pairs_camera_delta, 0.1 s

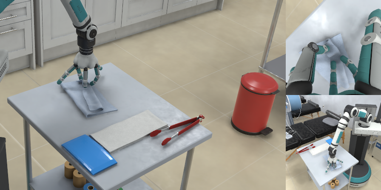R -257 -61 2119, -9 83 55, 66 47 -59, 42, tips 0 -29 147, 112 -36 130, 17 24 147, -17 23 146, -112 -37 129. Camera 1179, 9 -83 -55

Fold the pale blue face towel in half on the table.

position x=+7 y=-15 z=-6 rotation rx=+0.4 ry=-3.7 rz=-2.5 grip=-17 thumb thumb_x=+0 thumb_y=+12 thumb_z=-5 index index_x=-3 index_y=+1 index_z=+3 middle middle_x=-6 middle_y=-9 middle_z=-4 ring ring_x=+6 ring_y=-8 ring_z=-4 little little_x=+4 little_y=+1 little_z=+4
